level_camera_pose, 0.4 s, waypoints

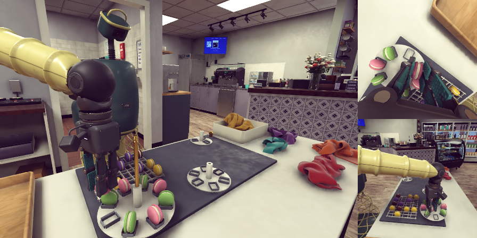R -175 246 357, -1 100 1, -85 -1 53, 21. Camera 1180, 1 24 97, 100 -2 0
R456562339499600501415499553021

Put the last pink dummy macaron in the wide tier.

R461571333500600500429500570000
